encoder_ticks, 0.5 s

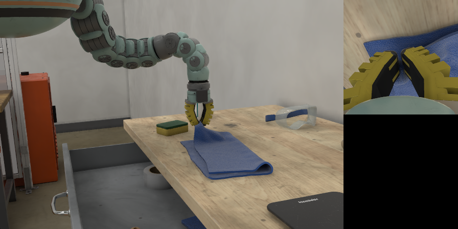R joints 73 4 -28 25 -58 -35 64, 435 -261 965, -1 -1 -100, 57 -82 0, 4. Torso joints 789. Camera -608 -718 1233, 86 46 -21, 46 -89 -3
2884,2092,1730,2330,1386,1645,2774,4,789

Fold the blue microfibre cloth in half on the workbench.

2900,2068,1717,2329,1370,1670,2760,6,788
